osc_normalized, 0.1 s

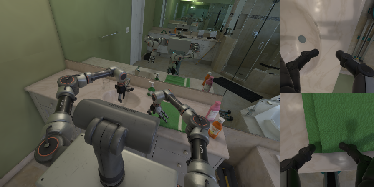R 683 -7 47, 13 0 -99, 0 -100 0, 48, tips 0 -34 145, 23 102 129, 0 32 147, -23 103 129. L 659 280 154, 9 0 -100, -99 -9 -9, 34, tips 0 27 145, 23 -101 131, 0 -25 146, -23 -103 129. Base. Camera -83 -101 795, 78 24 -57, 34 -94 7

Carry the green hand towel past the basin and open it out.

[0.001, 0.000, -0.017, 0.000, 0.000, 0.000, 0.25, 0.000, 0.000, 0.000, 0.000, 0.000, 0.000, 0.000, 0.000, 0.000, 0.000, 0.000, 0.000, 0.000, 0.000, 0.000, 0.000, 0.000, 0.000, 0.45, 0.000, 0.000, 0.000, 0.000, 0.000, 0.000, 0.000, 0.000, 0.000, 0.000, 0.000, 0.000, 0.000, 0.000, 0.000]
